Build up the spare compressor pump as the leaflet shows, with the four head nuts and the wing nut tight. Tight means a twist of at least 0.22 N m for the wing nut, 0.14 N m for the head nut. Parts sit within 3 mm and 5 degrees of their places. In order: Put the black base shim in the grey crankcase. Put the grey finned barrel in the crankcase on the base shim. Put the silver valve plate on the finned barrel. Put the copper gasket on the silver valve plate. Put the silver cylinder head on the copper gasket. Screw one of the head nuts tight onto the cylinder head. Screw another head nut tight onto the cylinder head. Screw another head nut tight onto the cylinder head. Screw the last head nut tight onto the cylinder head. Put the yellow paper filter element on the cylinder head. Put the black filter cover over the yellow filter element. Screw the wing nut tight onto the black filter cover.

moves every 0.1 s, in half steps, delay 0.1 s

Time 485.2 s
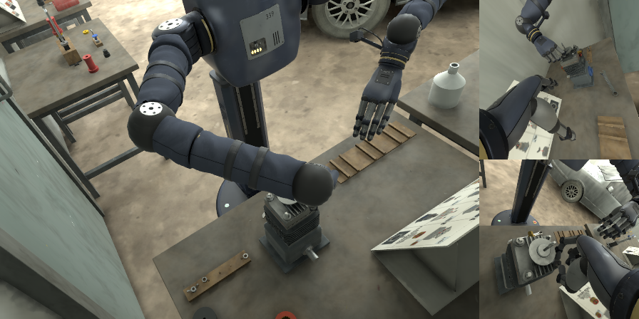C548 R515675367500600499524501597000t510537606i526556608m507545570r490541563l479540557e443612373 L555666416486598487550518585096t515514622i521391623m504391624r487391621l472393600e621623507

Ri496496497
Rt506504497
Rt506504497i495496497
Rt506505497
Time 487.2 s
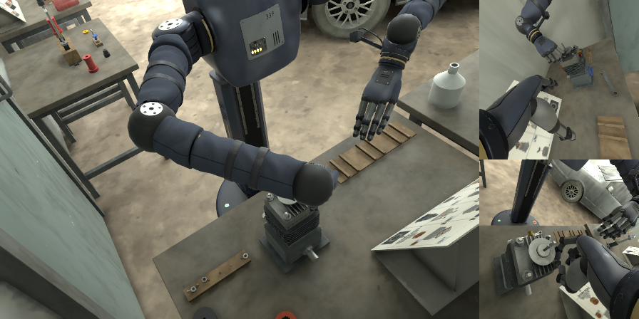C548 R515676367500600499524501597000t510537606i526556609m507545570r490541563l479540557e443612373 L555666416486598487550518585096t515514622i521391623m504391624r487391621l472393600e621623507

Rt506504497i496496497
Rt507504497i496496497
Ri496496497
Rt506505497
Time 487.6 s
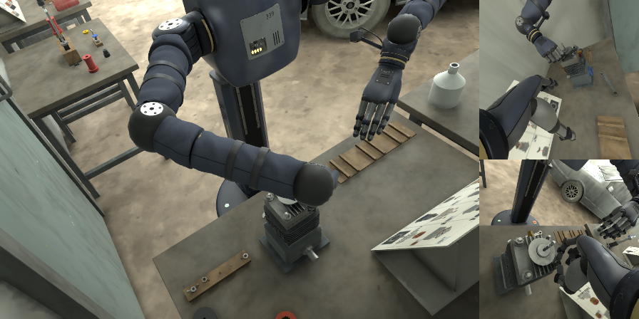C548 R515676367500600499524501597001t514535606i522557609m507545570r490541563l479540557e443612373 L555666416486598487550518585096t515514622i521391623m504391624r487391621l472393600e621623507

Rt505505497i498495497
hold
Rt502499500i498502499
Rt502497499i499505499
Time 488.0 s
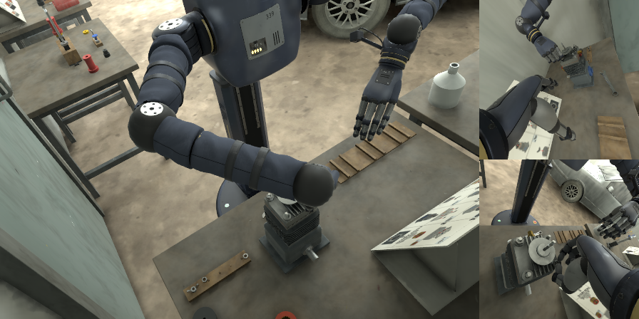C548 R515676367500600499524501597001t518535605i519558609m507545570r490541563l479540557e443612373 L555666416486598487550518585096t515514622i521391623m504391624r487391621l472393600e621623507

Rt501497500
Rt497498500i504503500
Rt492500500i508499500
Rt489502500i510497500
